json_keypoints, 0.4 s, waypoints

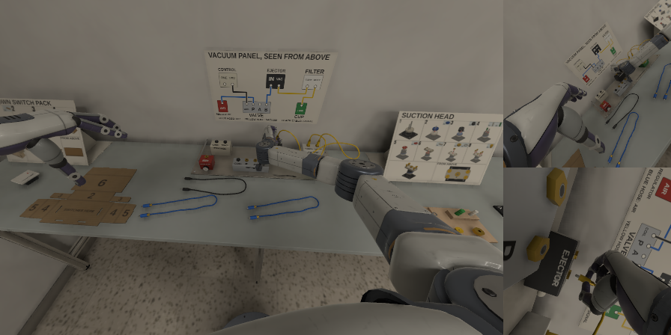R 780 -311 108, 39 -87 -32, 92 38 8, 0, tips 19 35 106, 19 56 108, 6 45 62, -10 43 55, -22 42 51. L 459 220 377, 26 -22 -94, -72 60 -34, 96, tips 15 12 123, 21 -106 124, 4 -106 125, -13 -107 122, -28 -104 102. Base. Head -13 46. Camera 129 -19 616, 68 -16 -72, -23 -97 0
{"right": {"points": [733.6, -206.8, 146.2, 770.6, -314.5, 107.1, 789.2, -306.8, 108.6], "thumb": [18.8, 35.3, 105.7], "index": [18.7, 55.8, 107.9], "middle": [6.4, 45.2, 62.2], "ring": [-10.1, 43.5, 55.4], "little": [-22.0, 42.0, 50.7]}, "left": {"points": [427.8, 246.8, 489.6, 417.6, 255.1, 357.0, 501.1, 185.1, 396.9], "thumb": [15.0, 12.0, 123.1], "index": [21.1, -105.7, 124.2], "middle": [4.0, -106.2, 125.3], "ring": [-12.5, -106.9, 121.5], "little": [-28.1, -104.4, 102.2]}, "base": [0.0, 0.0, 0.000], "head": [-0.234, 0.801]}

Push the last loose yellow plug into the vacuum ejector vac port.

{"right": {"points": [733.4, -207.9, 144.9, 770.5, -315.5, 105.5, 789.3, -307.7, 107.0], "thumb": [19.8, 46.3, 100.7], "index": [20.6, 44.8, 101.9], "middle": [6.4, 45.2, 61.2], "ring": [-10.1, 43.5, 54.4], "little": [-22.0, 43.0, 49.7]}, "left": {"points": [427.4, 247.0, 489.6, 417.3, 255.2, 357.0, 500.7, 185.2, 397.0]}, "head": [-0.232, 0.801]}
